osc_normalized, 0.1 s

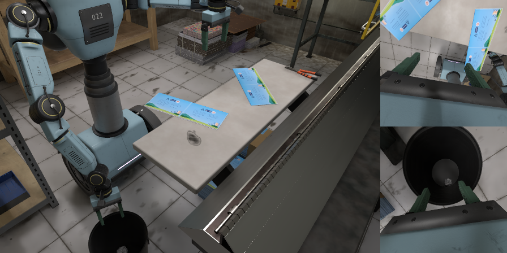R 456 -323 328, 31 -13 -94, -37 -93 0, 71. L 499 252 914, 0 0 -100, 0 -100 0, 110. Camera 1091 -554 1315, -51 57 -64, 75 67 0

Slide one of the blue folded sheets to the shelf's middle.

[-0.001, -0.003, 0.054, 0.000, 0.000, 0.000, -0.29, 0.000, 0.000, 0.053, 0.000, 0.000, 0.000, -1.00]
